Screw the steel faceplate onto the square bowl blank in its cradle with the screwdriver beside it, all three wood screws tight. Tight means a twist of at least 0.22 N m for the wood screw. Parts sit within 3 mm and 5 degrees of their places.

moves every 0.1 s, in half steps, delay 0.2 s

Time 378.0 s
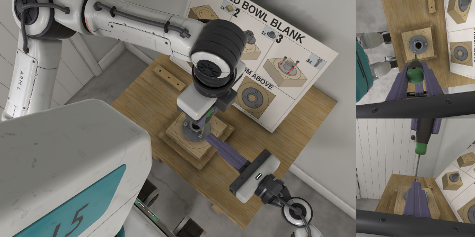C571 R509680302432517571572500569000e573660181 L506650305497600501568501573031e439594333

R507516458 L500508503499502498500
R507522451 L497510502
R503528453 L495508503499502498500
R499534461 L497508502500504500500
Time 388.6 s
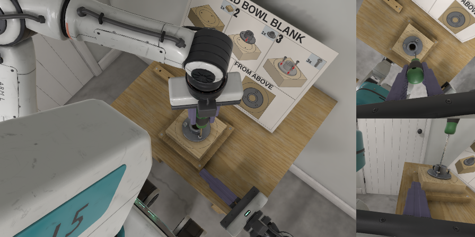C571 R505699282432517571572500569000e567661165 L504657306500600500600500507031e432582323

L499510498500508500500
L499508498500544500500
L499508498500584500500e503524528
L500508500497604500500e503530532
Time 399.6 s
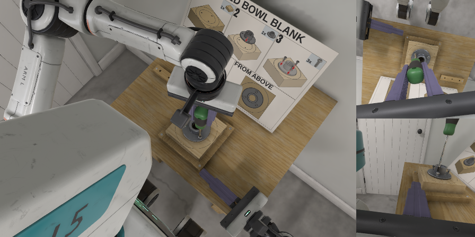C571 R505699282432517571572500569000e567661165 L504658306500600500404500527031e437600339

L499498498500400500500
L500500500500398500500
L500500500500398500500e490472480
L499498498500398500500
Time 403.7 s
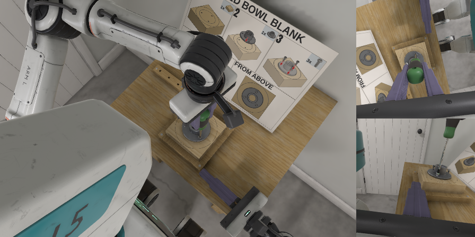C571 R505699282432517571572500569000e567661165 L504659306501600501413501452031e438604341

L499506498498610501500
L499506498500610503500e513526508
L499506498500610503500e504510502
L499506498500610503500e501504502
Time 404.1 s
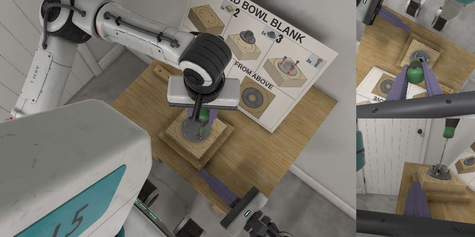C571 R505699282432517571572500569000e567661165 L504659306501600501404501529031e441610343

L497506500500610503500e504508502
L498506501500610503500e500502500
L500508500500610503500
L499508498500602503500e511520505
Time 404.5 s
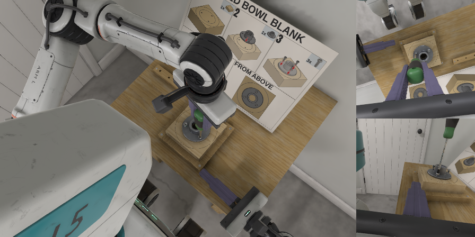C571 R505699282432517571572500569000e567661165 L504659306501600500454500589031e441610343

L499508498501566502500e507510503
hold
hold
hold
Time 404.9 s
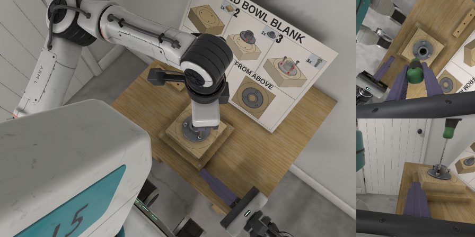C571 R505699282432517571572500569000e567661165 L504659306501600500499500600031e442612343

L498502501
L498496501
L498492501498494501500
L497488500498476501500
L497490500501442502500
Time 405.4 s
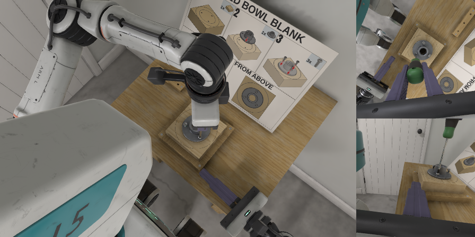C571 R505699282432517571572500569000e567661165 L504659306500600499498501600031e442612343

L502498499503412500500e491474491
L503500500500400500500
L501500502500400500500e487474492
L500500503500400500500
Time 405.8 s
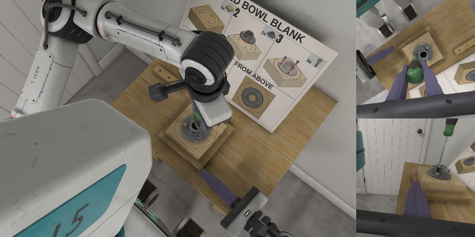C571 R505699282432517571572500569000e567661165 L504658306500600500442500582031e441607342

L500498500500398500500e487474489
L500500500500398500500
L498500501500398500500e488472487
L497498500500398500500
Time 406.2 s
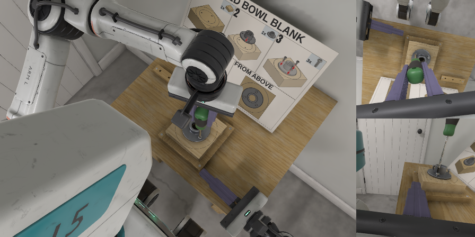C571 R505699282432517571572500569000e567661165 L504658306500600500402500518031e438602339

L497498500500398500500
L500500500500398500500e490472483
L500500500500398500500
L500498500500400500500e490470480
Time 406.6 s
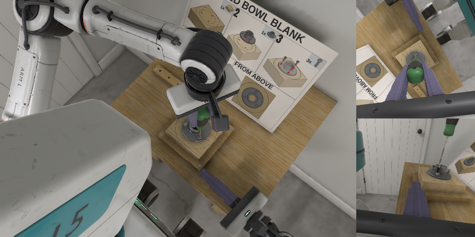C571 R505699282432517571572500569000e567661165 L504658306500600500418500443031e435596336

L500500500500400500500
L500500500500398500500e493470476
L500500500500398500500
L499498498500398500500e492472471
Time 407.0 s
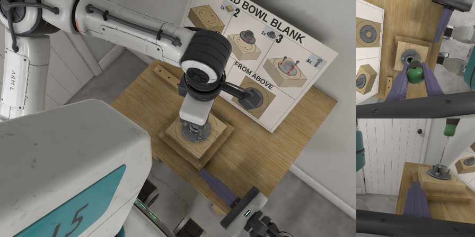C571 R505699282432517571572500569000e567661165 L504658306500600500472500404031e434591333

L499500498500398500500
L502498499500398500500e494470467
L500498500500400500500e497478475
L500498500500400500500e497490490
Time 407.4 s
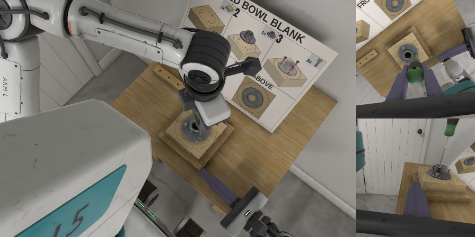C571 R505699282432517571572500569000e567661165 L504658306500600500557500418031e432583325

L499502498500398500500e500498497
L502502499500398500500e501502502
L502502499500406500500e500502503
L500502500500442500500
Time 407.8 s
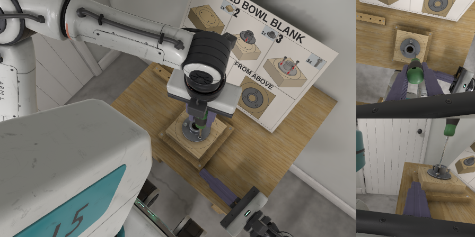C571 R505699282432517571572500569000e567661165 L504658306500600500598500481031e432582324

L499502498500480500500
hold
hold
L500500503
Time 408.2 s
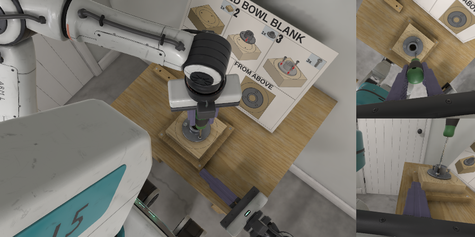C571 R505699282432517571572500569000e567661165 L504659306500600500600500508031e432582323

L501502504
L501504502
L500506500
L500508500
L500508503500508500500
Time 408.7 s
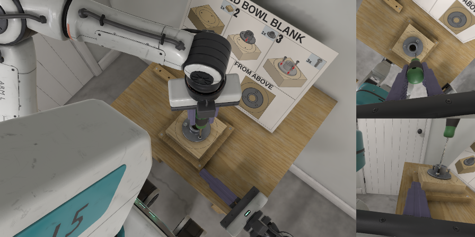C571 R505699282432517571572500569000e567661165 L504659306500600500600500507031e432582324

L500506500500544500500
L500506500502584499500
L500508500500604500500e508530531
L501508502500608500500e508532529
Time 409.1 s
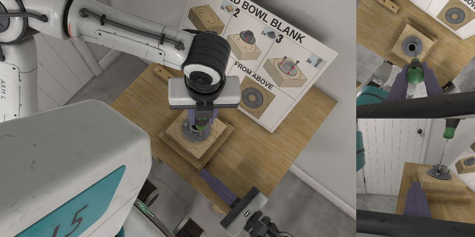C571 R505699282432517571572500569000e567661165 L504659306500600500599500486031e432585327

L501508502500608500500e509534530
L501508502500610500500e508534529
L501508502500610500500e509534526
L501508502500610500500e509534526
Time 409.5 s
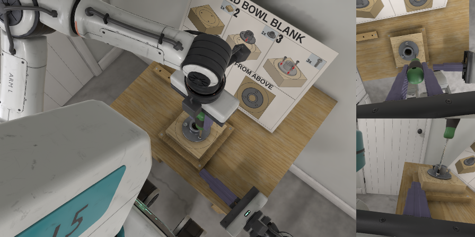C571 R505699282432517571572500569000e567661165 L504659306500600500560500420031e434592333

L501508502500610500500e509532523
L501508502499610498500e508532521
L501508502500610500500e508532519
L500508500500610500500e510532517
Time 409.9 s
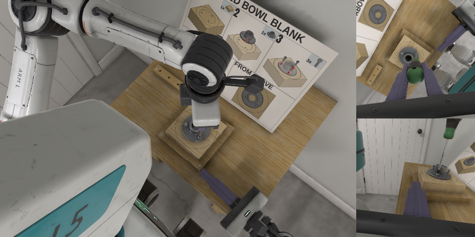C571 R505699282432517571572500569000e567661165 L504660306500600500484500401031e436598338

L500508500500610500500e510532517
L500508500500610500500e510530515
L500508500498610501500e511530512
L500508500498610501500e511530512
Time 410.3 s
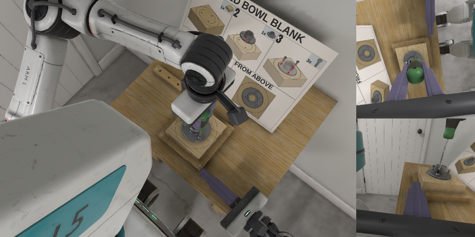C571 R505699282432517571572500569000e567661165 L504660306500600500418501443031e438604341

L500508500500610500500e513530511
L500508500500610500500e513530511
L500510500501610502500e509520506
L500510500501608502500e503506500
